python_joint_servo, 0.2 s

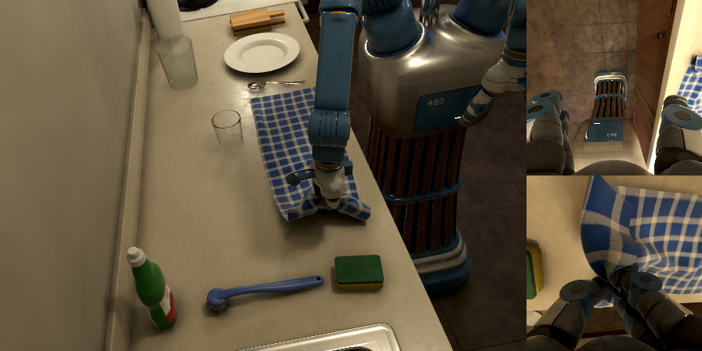R joints 17 47 -16 77 -11 54 159, 490 -424 89, -12 0 -99, -99 -2 12, 0, tips 0 -10 116, 17 7 119, -16 6 119. L joints -46 50 -25 78 2 64 117, 494 -69 249, 0 0 -100, 0 -100 0, 115, tips 0 72 116, 15 -71 117, -15 -71 117. Torso joints 305. Camera 1161 -578 850, -71 2 -70, 14 98 -12
right.servo_j([0.299, 0.827, -0.273, 1.342, -0.200, 0.947, 2.773])
right.gripper.move(0.000)
right.move_thumb(0.000, -0.010, 0.116)
right.move_index(0.017, 0.007, 0.119)
right.move_middle(-0.016, 0.006, 0.119)
left.servo_j([-0.801, 0.873, -0.440, 1.369, 0.026, 1.117, 2.036])
left.gripper.move(0.115)
left.move_thumb(0.000, 0.072, 0.116)
left.move_index(0.015, -0.071, 0.117)
left.move_middle(-0.015, -0.071, 0.117)
torso.move(0.305)

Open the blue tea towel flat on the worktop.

right.servo_j([0.322, 0.863, -0.263, 1.356, -0.186, 0.836, 2.763])
right.move_thumb(0.000, 0.004, 0.106)
right.move_index(0.015, -0.006, 0.111)
right.move_middle(-0.015, -0.006, 0.112)
